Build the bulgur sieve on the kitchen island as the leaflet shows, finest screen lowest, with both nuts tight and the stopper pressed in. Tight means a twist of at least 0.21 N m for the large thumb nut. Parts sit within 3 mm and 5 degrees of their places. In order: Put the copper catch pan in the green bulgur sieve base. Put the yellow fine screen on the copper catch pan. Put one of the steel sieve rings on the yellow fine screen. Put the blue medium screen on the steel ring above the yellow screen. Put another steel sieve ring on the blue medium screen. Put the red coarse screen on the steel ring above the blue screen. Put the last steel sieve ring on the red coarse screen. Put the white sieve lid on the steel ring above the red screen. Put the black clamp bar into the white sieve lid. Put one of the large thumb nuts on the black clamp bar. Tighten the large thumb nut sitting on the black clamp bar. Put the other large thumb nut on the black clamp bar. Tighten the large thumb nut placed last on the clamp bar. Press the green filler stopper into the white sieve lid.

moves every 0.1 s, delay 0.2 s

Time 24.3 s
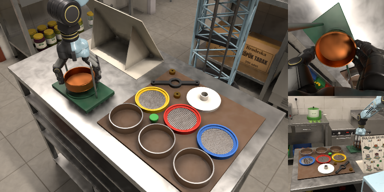C544 R435661443499600500597501526118t500428676i530562678m500569678r470562678e504534516

R501505499
R501505499
R501506499
R501506499
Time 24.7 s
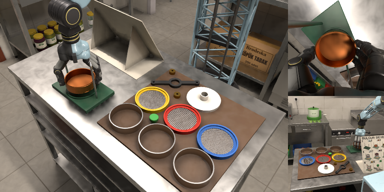C544 R436663442499600500597501526118t500428676i530562678m500569678r470562678e504535516

R501505500
R501504500
R501505500
R500505500
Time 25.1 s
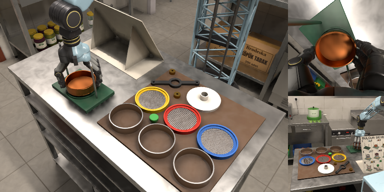C544 R436665442499600500597501526118t500428676i530562678m500569678r470562678e504537515

R500503500
R500501501
R501502500
R500503500
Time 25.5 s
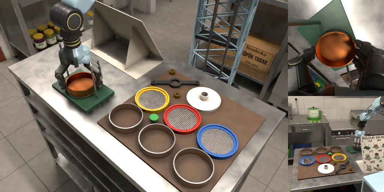C544 R436667442499600500597501526118t500428676i530562678m500569678r470562678e504538515

R500502500
R500501500
R500502500
R500503500
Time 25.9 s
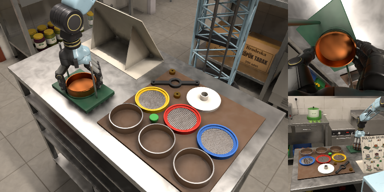C544 R436668442499600500597501526118t500428676i530562678m500569678r470562678e504539515

R500499500
hold
Rm500493500
hold
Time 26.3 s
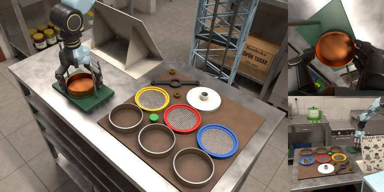C544 R436668442500600500597500526118t500428676i530562678m500569678r470562678e504539515

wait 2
Rm500493501
R500500500t500508501i500495500m500497500r500495500
Rt500499500i500500501m500501500r500500501
Ri500501500r500501500
Rm500501500
Rt500499500i500501500m500501500r500501500
Ri500501500m500502500r500501500
Rt500495500i500506500m500505500r500506500
Rt500493500i500511500m500508500r500511500
Rt500492500i500513500m500510500r500513500
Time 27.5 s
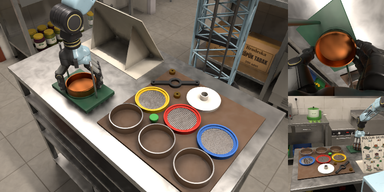C544 R436668442499600500597501526123t500425676i530565678m500572678r470565678e504539515

Rt500493501i500513500m500510500r500513500
Rt500494501i500511500m500507501r500511500
Ri500508500m500506500r500508500
Rt500496500m500503500
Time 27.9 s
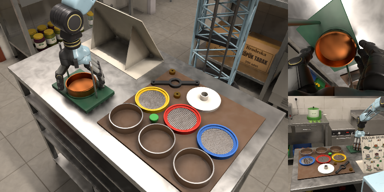C544 R436668442499600500597501526144t500416676i530580678m500584678r470580678e504539515

Rm500501500
Rm500499500
hold
hold
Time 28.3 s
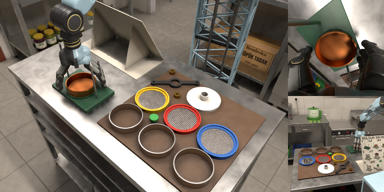C544 R436668442499600500597501526152t500412676i530586678m500588678r470586678e504539515

R501491500
R501481500
R501467500
R501459500
R500450499
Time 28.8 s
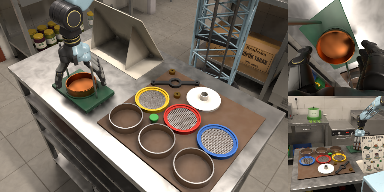C544 R436663442499600500597501526152t500411676i530586678m500586678r470586678e504536515

R500445500
R500441500
R501442501
R503446500
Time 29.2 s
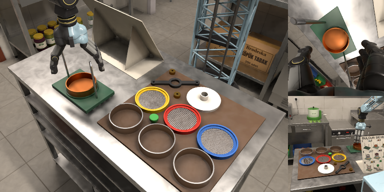C544 R436643442499600500597501526152t500411676i530586678m500586678r470586678e507524518

R504452499501501499500
R507464497501507499500
R509476496500514499500
R513488495500519500500
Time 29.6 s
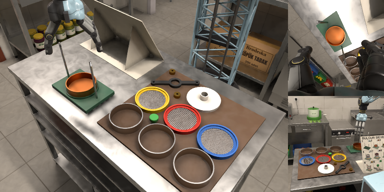C544 R438622442499600500597501525152t500411676i530586678m500586678r470586678e511512522

R515495495500521500500
R517498494500521500500
R518499494500521499500
R518498495500521500500
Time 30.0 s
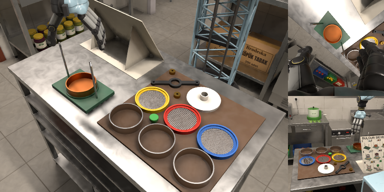C544 R443618440499600500600501498152t500411676i530586678m500586678r470586678e515506520

R518498495500521500500
R518498495500521500500
R518498495500521499500
R516498494500520500500
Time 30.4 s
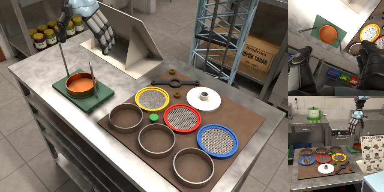C544 R450617438499600500595501469152t500411676i530586678m500586678r470586678e520502518

R517499494500520500500
R517499494501521500500
R518498494500521499500
R518497494500521500500
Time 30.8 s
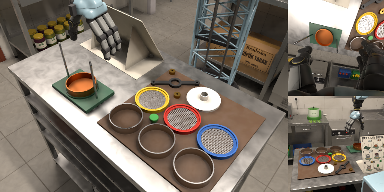C544 R457617435499600500582500443152t500411676i530586678m500586678r470586678e525498515

R517498494500521500500
R517498494500521500500
R516498494500520500500
R516497495500520500500
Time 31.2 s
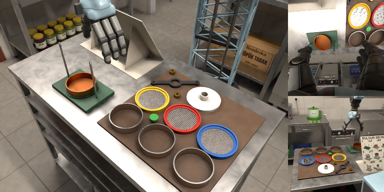C544 R464616433500600500562500421152t500411676i530586678m500586678r470586678e531495512

R517498495500521499500
R517499494500521499500e517495490
R516501495500521500500e517496490
R517503496500520500500e516496491
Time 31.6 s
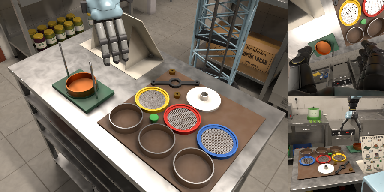C544 R470615431500600500536500407152t500411676i530586678m500586678r470586678e537493509

R517506498500521500500
R516508498500521500500
R516511499500521500500
R515511498500520500500
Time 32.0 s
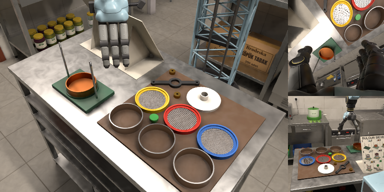C544 R477617429500600500507500400152t500411676i530586678m500586678r470586678e543491505

R515511499500520500500
R515510499500521500500
R516511499500521500500
R516511498500521500500
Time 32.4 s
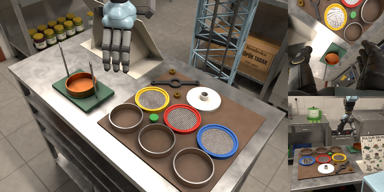C544 R483621429500600500479500402152t500411676i530586678m500586678r470586678e548491502

R515511498500521500500
R515511498500521500500
R514511499500521500500
R515511499500520500500
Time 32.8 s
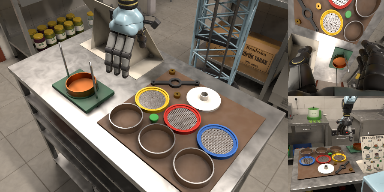C544 R489626428500600500450500413152t500411676i530586678m500586678r470586678e554491498

R514511499500520500500
R515510498500521500500
R515511499500521500500
R516511499500521500500
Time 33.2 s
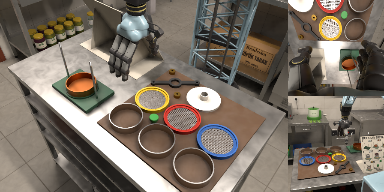C544 R495630427500600500428500431152t500411676i530586678m500586678r470586678e559492495

R515511499500520500500
R515511499500521500500
R515512499500521500500
R514513499500521500500
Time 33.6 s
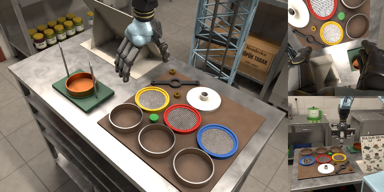C544 R501634427500600500411500455152t500411676i530586678m500586678r470586678e565493491

R513515499500520500500
R510523500500519500500
R507531500500518500500
R503537500500516500500e502524484
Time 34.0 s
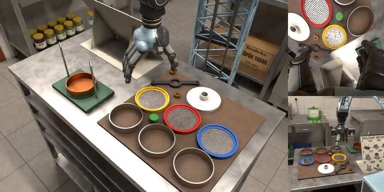C544 R507640426500600500401500483152t500411676i530586678m500586678r470586678e570495487

R501537500499513500500e500524485
R501532500499510500500
R500525501500507500500
R500517500500505500500
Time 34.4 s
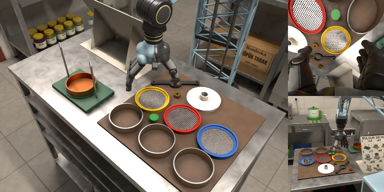C544 R508654426500600500400500504152t500411676i530586678m500586678r470586678e571504481

R500510500
R500504500
hold
hold
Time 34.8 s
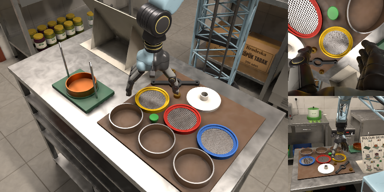C544 R508661426500600500401500510152t500411676i530586678m500586678r470586678e570509479

hold
R500500500
R500502500500501500500
R499504499
R499506499
R499506500
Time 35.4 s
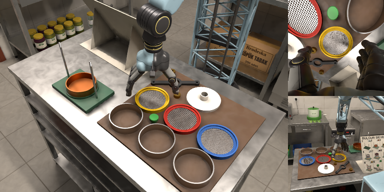C544 R508661426500600500401500510152t500411676i530586678m500586678r470586678e570510478

R500506500
R500505499500500501500
R500506499
R500506499
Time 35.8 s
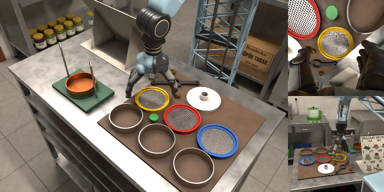C544 R508664426500600500401500511152t500411676i530586678m500586678r470586678e569512478

R500506500
R500506500
R500506500
R500506500
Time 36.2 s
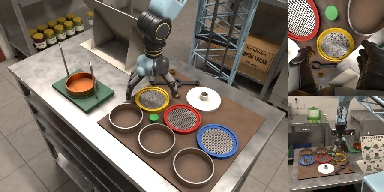C544 R507666425499600500401499511152t500411676i530586678m500586678r470586678e570513477

R500505500
R500505500
R500505500
R500505500
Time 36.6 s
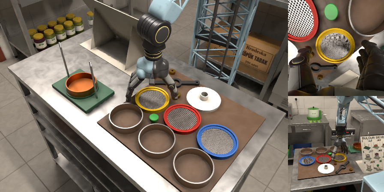C544 R508668425499600500401499511152t500411676i530586678m500586678r470586678e569515476

R500506500
R500506500
R500506501
R500505501
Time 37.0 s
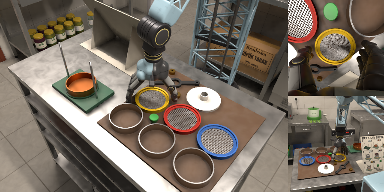C544 R507670425499600500401499511152t500411676i530586678m500586678r470586678e568517476

R500504501
R500503500
R500503500
hold
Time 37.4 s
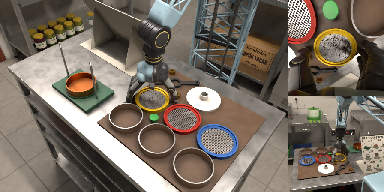C544 R508673426499600500401499511152t500411676i530586678m500586678r470586678e568518475

R500502500
R500500500m500499500
hold
Rt500501500
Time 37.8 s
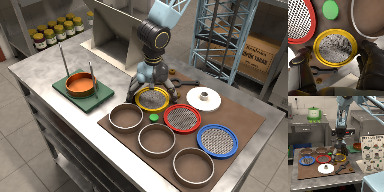C544 R508673425500600500401500511152t500411676i530586678m500587678r470586678e567518475

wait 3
Rt500504500i500497500m500497500r500497500
R500500500500500501500t500505500i500495500m500495500r500495500
Rt500505500m500495500
Rt500505501i500495500m500495500r500496500
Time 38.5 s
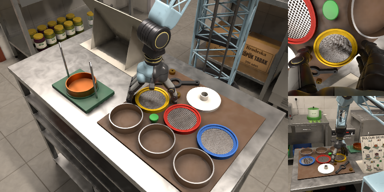C544 R508673425499600500401499511148t500413676i530585678m500584678r470584678e568518475

Rt500505501i500495500m500495500r500496500
Rm500495500r500496500
Rt500505501i500496500m500495500r500496500
Rt500505500i500496500m500495500r500496500
Rt500505500i500496500m500495500r500496500
Rt500500501i500496500m500501500r500496500
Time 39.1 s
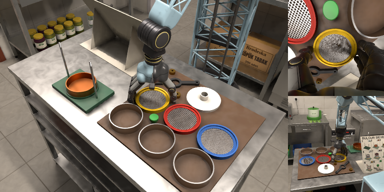C544 R508673425499600500401499511134t500418676i530575678m500574678r470575678e568518475

Rt500500501i500495500r500496500
Ri500495500r500496500
Ri500495500r500501500
Ri500495500
Ri500495500
Ri500494500
Rt500505500i500499500m500499500
Rt500512502i500496501m500496501r500496501
Rt500517502i500493501m500493501r500493501
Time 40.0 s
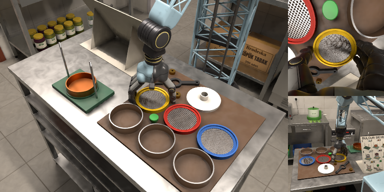C544 R507673425499600500401499511135t500417676i530567678m500576678r470573678e568518475

Rt500518503i500491501m500491502r500492501
Rt500517502i500489501m500490501
Rt500517502i500488501m500489501
hold
hold
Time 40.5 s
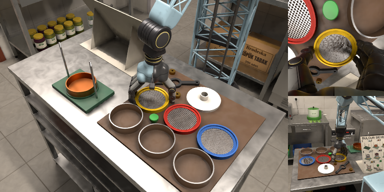C544 R508673425499600500401499511131t500421676i530568678m500575678r470570679e568518475

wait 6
R500497500
R500493500
R500490500
R500489500
R500489500
